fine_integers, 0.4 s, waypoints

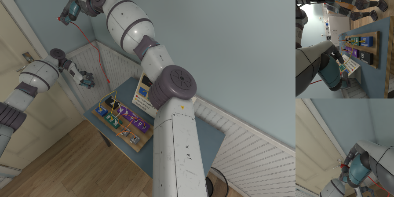R 810 373 618, -46 71 -53, 84 54 -1, 0, tips 27 43 133, 27 70 136, 9 56 78. L 827 343 220, 46 -65 -60, 84 53 8, 17, tips 24 -32 133, 25 -85 135, 9 -54 93. Base. Camera 233 -125 910, 60 9 -80, 18 -98 3
81010,37282,61782,-10523,-19159,-5751,1,2661,4255,13347,2715,6957,13575,882,5636,7831,82749,34296,21981,11275,19554,-4668,1746,2387,-3175,13291,2537,-8494,13485,855,-5428,9267,0,0,0

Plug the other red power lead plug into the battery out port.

80984,37172,61861,-10526,-19162,-5752,0,2813,5116,12990,2870,6143,13152,884,5634,7842,82738,34330,21987,11268,19553,-4667,1761,2388,-3155,13292,2512,-8447,13476,855,-5502,9194,3,18,1
